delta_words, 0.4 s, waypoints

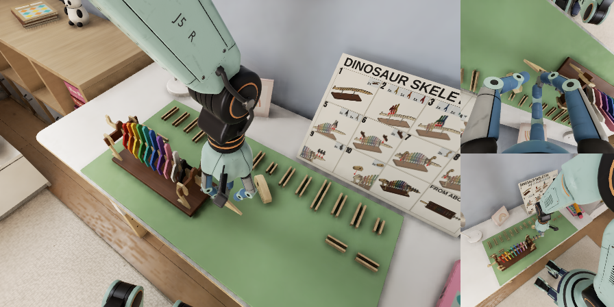R -2 458 277, 2 100 -1, -81 2 58, 19, tips 0 -23 146, 14 7 148, -12 7 148. Base. Camera 600, 0 78 63, 100 0 0

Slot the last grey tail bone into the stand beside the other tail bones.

R right 2 down 10 tipaway 0 close 15t500500500i497499499m503499499 B500500500
